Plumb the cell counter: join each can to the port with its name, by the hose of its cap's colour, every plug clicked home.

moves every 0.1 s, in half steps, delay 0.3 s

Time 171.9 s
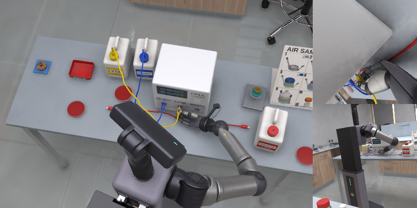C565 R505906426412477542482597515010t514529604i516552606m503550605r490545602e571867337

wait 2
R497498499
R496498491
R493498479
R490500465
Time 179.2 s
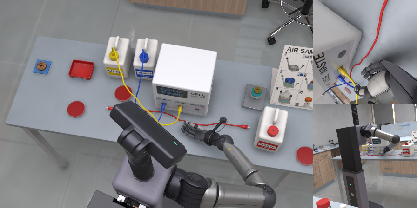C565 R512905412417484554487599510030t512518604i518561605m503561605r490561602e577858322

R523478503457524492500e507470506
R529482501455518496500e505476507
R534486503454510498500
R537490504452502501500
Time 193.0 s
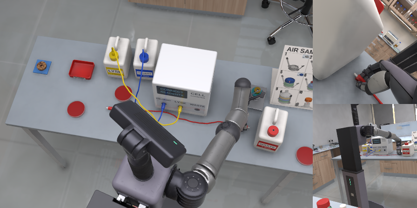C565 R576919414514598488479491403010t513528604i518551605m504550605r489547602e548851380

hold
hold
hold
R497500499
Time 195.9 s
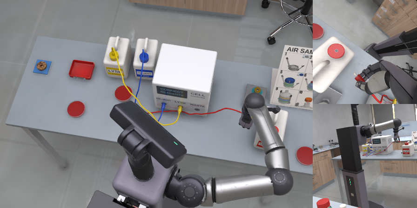C565 R575876405526579555459561432010t514528604i518551605m504550606r490546602e581821328

R504488494506504499500
R512474486513510499500
R524454475523518497500
R533440464531526496500
R537432460535530496500
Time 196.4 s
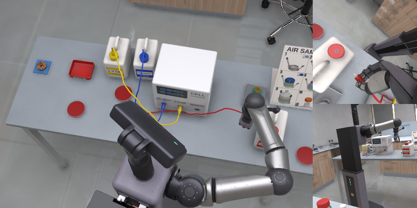C565 R576875405526579555459561432010t514528604i518551605m504550606r490546602e581821327

R539430459537530495500
R542430460535530496500
R542430460535532496500
R545432459535534496500
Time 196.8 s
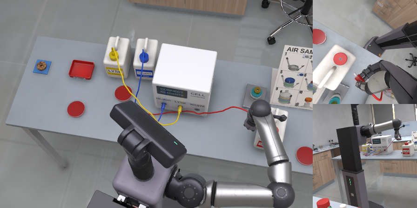C565 R581866400536569563453571448010t514528604i518551605m504550606r490546602e581823315

R548432455535534496500
R549434453535534496500
R550434450535534496500
R552436449535534496500
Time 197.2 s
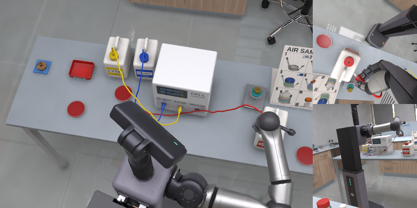C565 R589854394549554568447581474010t514528604i518551605m504550606r490546602e579828302

R554438449533534497500
R560440446532536497500
R563440445532538497500
R568444445530538498500
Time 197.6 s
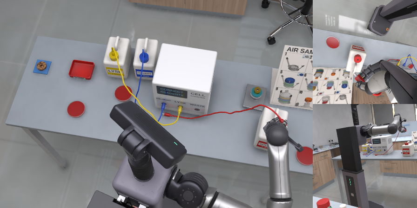C565 R598843385564539566447584502010t514528604i518551605m504550606r490546602e575834292

R569446447530538498500
R566454450530538500500e485514480
R558458453532536499500
R548468460535534500500
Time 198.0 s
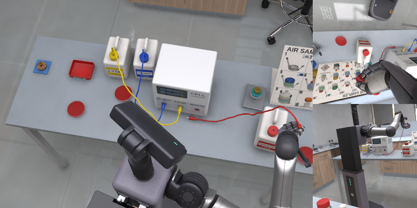C565 R610832376578526557451582529010t514528604i518551605m504550606r489546602e572839287

R536476467537532499500
R520492481541528500500
R502510495543522499500
R477534517545516498500
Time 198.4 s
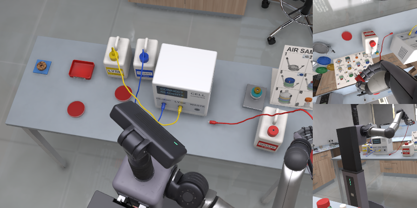C565 R621825367588517544459575553010t514528604i518551605m504550606r490546602e569842284

R454554535545510498500
R432572551546504500500
R419584561546502500500
R415590567544504505500
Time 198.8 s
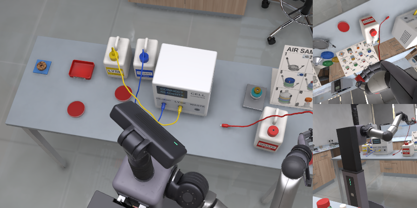C565 R623825365594508533469559575010t514528604i518551605m504550606r490546602e565848280

R413590572539506509500
R415588576533512516500
R416588577527516521500t501517494m500493498e499568555
R419588576523520527500t500516495e512558563
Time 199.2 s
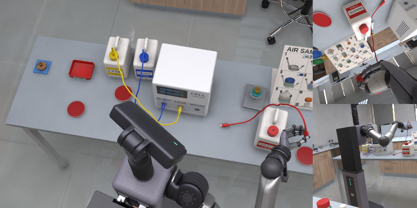C565 R611839373595499531472537589010t514528604i518551605m504550606r490546602e557858277

R430588569519520529500t501518493i499490496m500493497e508554569
R458584555515516524500t501520492i499489496m500492497e497550558
R489578541509510516500t501519493i499490497m500493497
R513562525t500516494i499491497m500494497
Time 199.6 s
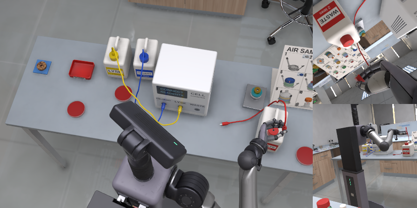C565 R597854386597506523477518596010t514528605i518551605m504550606r490546602e556870285

R523544512502502504500
R518524506
hold
hold
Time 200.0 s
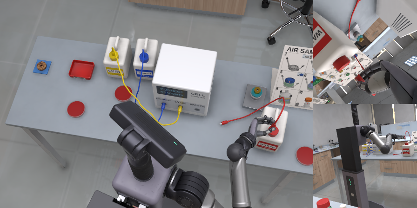C565 R594868393598515515483509598010t514528605i518551605m503550606r490545602e554878293

hold
hold
hold
hold
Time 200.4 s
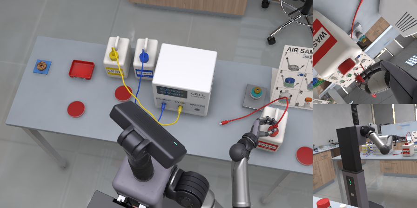C565 R596871394598516515483508598010t514528605i517551605m503550606r490545602e554879293

R499498503
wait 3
R498508501499500498500
R497516499497500497500
R499520498e498498490
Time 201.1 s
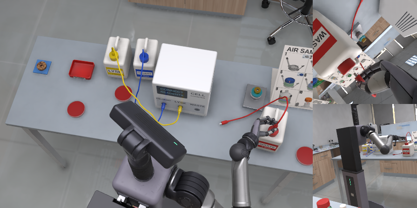C565 R596871394598516515483508598010t514528605i517551605m503550606r490545602e554879293

R499518498e504490489
R498514501e509488492
R496512502e508488494
R496508502e505492496
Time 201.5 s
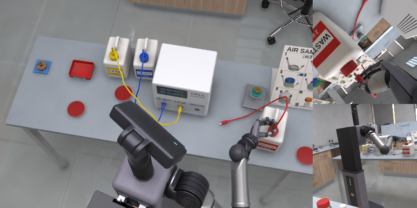C565 R596873394598515515483510598010t514528605i517551605m503550606r490545602e553879293

hold
Rt501517494i500490497
Rt501519493i500489496m501493497
Rt502521492i500488496m501492497
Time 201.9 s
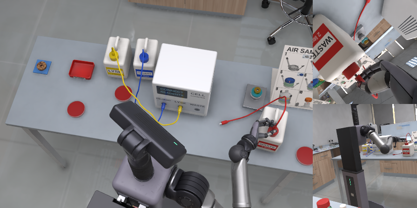C565 R596875394598515515483510598010t513528604i517551605m503550606r490545602e554877292

Rt502522491i500487495r500498499
R498504501t502523491
R498512501
R498518501
R500518500t502524490
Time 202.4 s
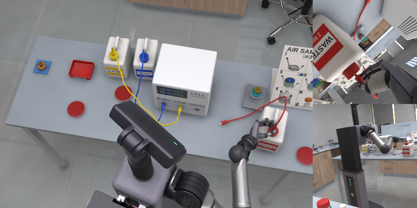C565 R596875394598515515483510598010t514528604i518551605m504550606r490545602e554877292

R500518500
R501518502
R501518502
R497516499
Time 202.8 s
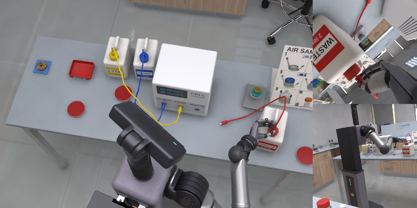C565 R596876394598514515483509598009t513528605i518551605m504550606r489545602e554877292

hold
R496512500
hold
hold
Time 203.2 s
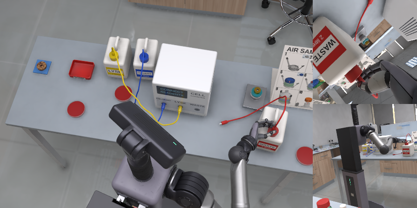C565 R596877394598514515483509598009t512528604i518551605m504550606r489545602e553878292

R498512501
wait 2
R496504502
R496498502
R496494502
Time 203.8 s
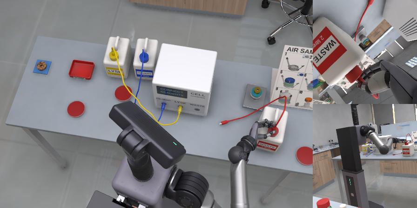C565 R596878394598514515483509598010t511528604i518551605m504550606r489545602e553878292

R496492500
hold
Rm500491496
R496496500t501516494i499492497m500496497r500502500
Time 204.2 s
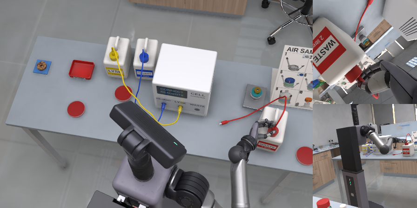C565 R596877394598515515483510598010t512528605i518551605m504550606r489545602e553878292

Rt500501498i499502499m500504499r500506500
Rt499491500i500508500m500510500r499514501
Rt499489500i500509500m500508499r501511500
Rt499488500i500508500m500508499r501509500
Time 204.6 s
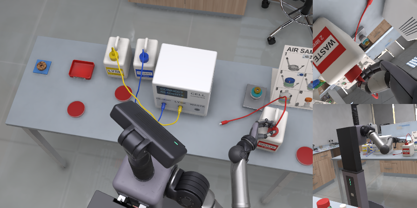C565 R596877394598515515483510598010t513528605i518552605m503550606r489546602e553878292

Rt500494500i500503500m500503500r501505500
Rt500499500
R498500501
R485500500
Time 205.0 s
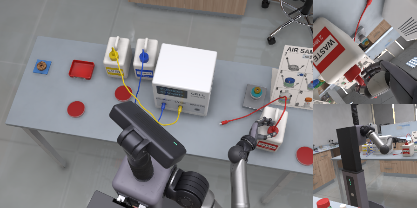C565 R596877394598515515483510598030t512518604i518561605m504560605r490558602e553878292

R470498500
R452496510
R444492522
R443490535
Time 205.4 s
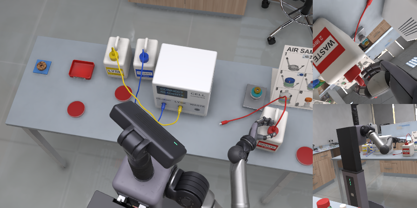C565 R595877394598515515483510598030t512518604i518561605m503561606r490561602e553878292

R447492540e512518547
R458494535e519506540
R470494526e521498528
R482496514e513496516
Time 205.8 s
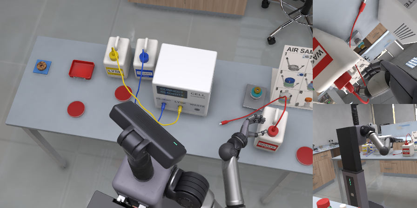C565 R586876397598515515484510598030t512518604i518561605m503561606r490561602e551881295

hold
hold
hold
hold
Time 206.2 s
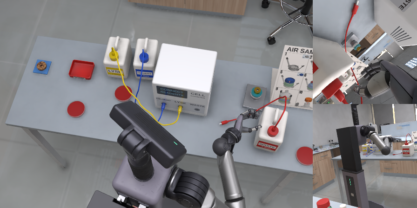C565 R581875401598515515484510598030t512518604i518561605m503561606r490561602e554882301

R498498496497496493500
R499496492494494485500
R500492485489488474500
R501488482485486465500
R501488478481482460500
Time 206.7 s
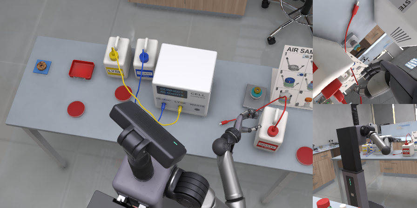C565 R581875401598513516483511598030t512518604i518561605m503561606r490561602e555882301

R503488477480482458500
R503488477480482458500
R501488478482482458500
R503486477481482456500
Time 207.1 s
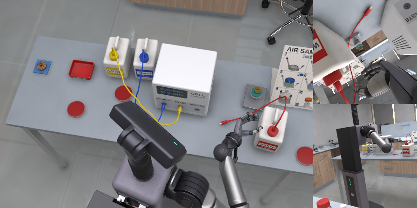C565 R581873398597496524478523595030t512518604i518561605m503561606r490561602e557876295

R503486477481482456500
R506486478479482457500
R504486479480482458500
R507484480482482458500
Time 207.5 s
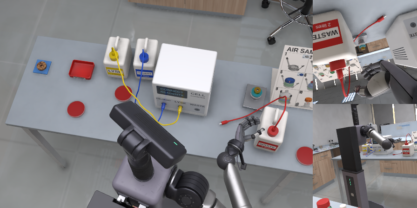C565 R582870394590476536476539589030t512518604i518561605m503561606r490561602e560866287

R506484478482484458500
R507482480481484456500
R505482481481484456500
R506480482481484456500
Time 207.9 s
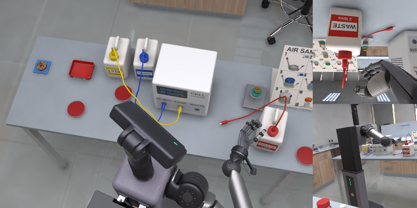C565 R583867390577459549478555581030t512518604i518561605m503561606r490561602e560858280

R504482483481484456500
R504480483481484456500
R506480482481484456500
R507478486483484455500
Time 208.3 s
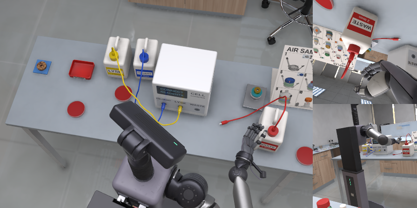C565 R583864387560448560487568572030t512518604i518561605m503561606r490561602e556853274

R508476488483486455500
R507474491483486455500
R508472492483488455500
R507472497485488454500
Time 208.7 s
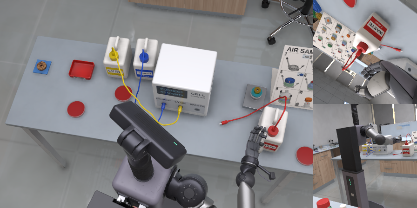C565 R584861385539442571499577564030t512518604i518561605m503561606r490561602e551852269

R506472499485488454500
R505472502485486454500e471560514
R503472503485486454500e490534513
R504472505487486454500e505514511
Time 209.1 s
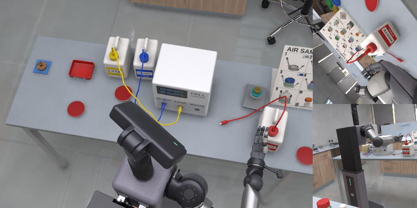C565 R585856383518441579516581556030t512518604i518561605m503561606r490561602e546856267

R502476506487486454500e516496506
R501476508487486454500
R499480509487486454500
R500482511487486455500
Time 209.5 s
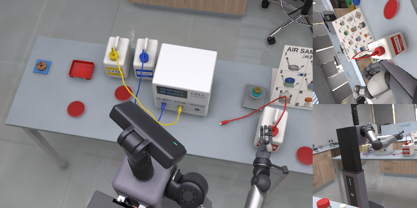C565 R585852383496447585534579551030t512518604i518561605m503561606r490561602e543863269

R499484513486486456500
R501486517486486456500
R498488520485484454500e528500520
R496494521487484454500e528500520
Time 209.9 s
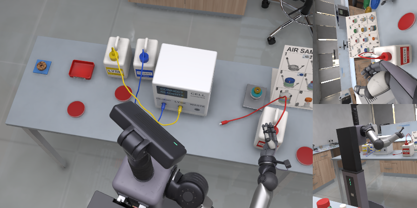C565 R585849385475457587550571549030t512518604i518561605m503561606r490561602e546862271

R494498522487484454500e528498520
R492502523487482455500e530492520
R492502523487482455500e528490520
R491506524487480455500e529490522
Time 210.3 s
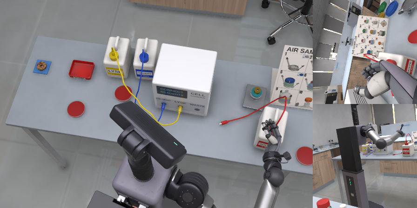C565 R585848388458474587563560549030t512518604i518561605m503561606r490561602e551862274

R489510524487480455500
R487514525488478457500
R485516526488478457500
R485518526488478457500
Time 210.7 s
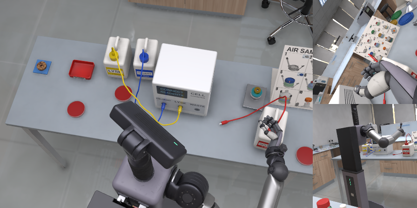C565 R583849391444493583572546552030t512518604i518561605m503561606r490561602e556860277

R483520527488478457500
R483522527488476457500
R481524528489476459500
R480526528489474459500
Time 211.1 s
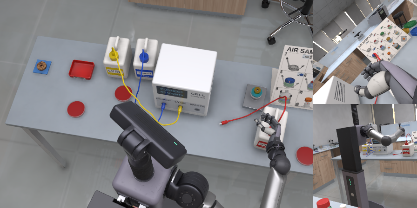C565 R581853395435514575574531559030t512518604i518561605m503561606r490561602e561857281

R478528531491474458500e530476530
R478528531491472458500
R478532531491472458500
R478532529492472460500
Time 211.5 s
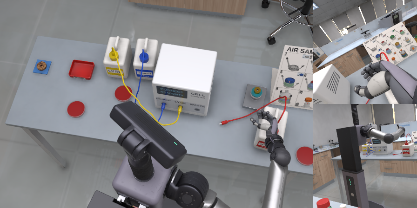C565 R578858399431535563571517568030t512518604i518561605m503561606r490561602e567853285

R476534530492472460500
R474534531492470462500
R471536530492470462500
R471538530492468462500
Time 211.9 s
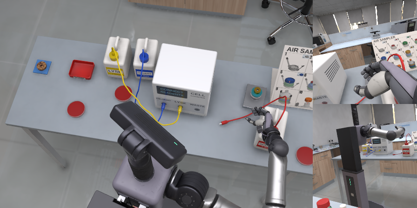C565 R574864404432554549561505579030t512518604i518561605m503561606r490561602e572847290

R471540528492468462500
R471540528492468462500
R469542529493468464500
R471544528493468464500
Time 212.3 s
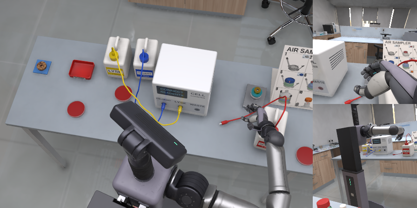C565 R570871409439571535546496589030t512518604i518561605m503561606r490561602e577837297

R471546528493466464500
R471548528493466464500
R469550529494464466500
R471554528495464467500
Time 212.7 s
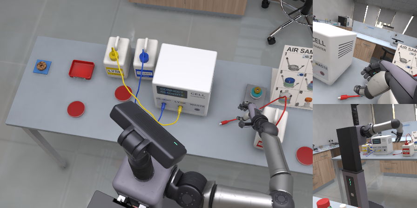C565 R566878413450584521527492596030t512518604i518561605m503561606r490561602e580823309

R472558527496462469500
R477562523498460470500
R480566519499460472500
R483566512499462478500
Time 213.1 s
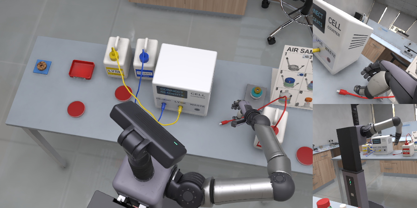C565 R562888417465593508504493600030t512518604i518561605m503561606r490561602e581817322

R486564508500466485500
R491552504502472490500
R494540502502480495500
R498522501
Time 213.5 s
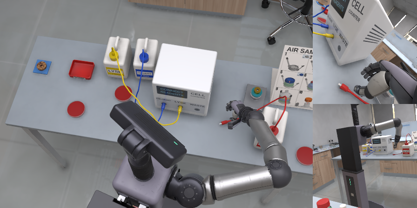C565 R559899420479598501480495598030t512518604i518561605m503561606r490561602e581820333

hold
hold
hold
R495512498
